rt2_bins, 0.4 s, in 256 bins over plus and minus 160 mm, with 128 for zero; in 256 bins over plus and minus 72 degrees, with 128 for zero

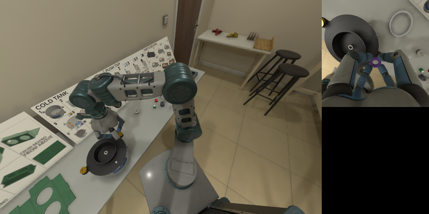R 335 237 183, 0 1 -100, 30 -95 -1, 29, tips 0 -23 157, 23 0 157, 0 25 157, -25 0 157. Base. Camera 10 129 680, 58 -27 -77, -43 -90 0

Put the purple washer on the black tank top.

0 91 170 116 128 128 128 233 128 128 128 128 128 128 128 128 128 128 128 128 128 128 128
